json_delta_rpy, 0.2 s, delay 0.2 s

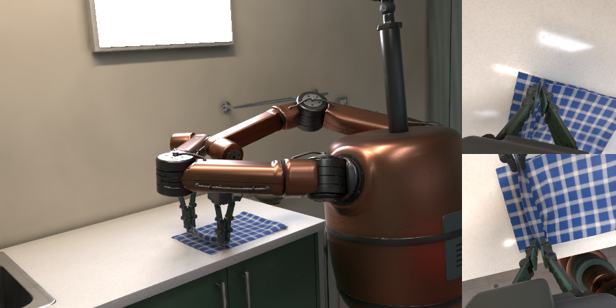R 437 304 953, 17 0 -99, 0 -100 0, 9. L 624 303 954, 0 0 -100, 0 -100 0, 8. Camera -757 1188 1494, 77 -61 -19, -62 -78 -7

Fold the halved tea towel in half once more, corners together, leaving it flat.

{"right": {"position": {"x": -0.1, "y": 3.6, "z": 5.1}, "rotation": {"roll": -0.1, "pitch": 0.1, "yaw": 0.2}, "grip": 0.29}, "left": {"position": {"x": 0.7, "y": 3.9, "z": 5.0}, "rotation": {"roll": 0.0, "pitch": 0.0, "yaw": 0.3}, "grip": 0.29}}
